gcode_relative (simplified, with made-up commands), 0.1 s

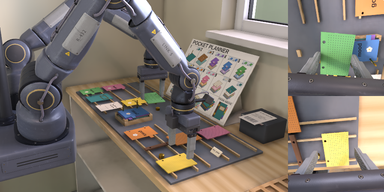R 419 -364 69, 0 0 -100, 1 -100 0, 83. L 518 -16 105, 0 0 -100, -99 16 0, 69. Base. Camera -88 -1059 552, 45 82 -35, 88 -48 1

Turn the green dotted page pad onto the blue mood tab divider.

T2 G91 G1 X-3.0 Y0.5 Z0.1 A0.0 B0.0 C3.5 S61.1
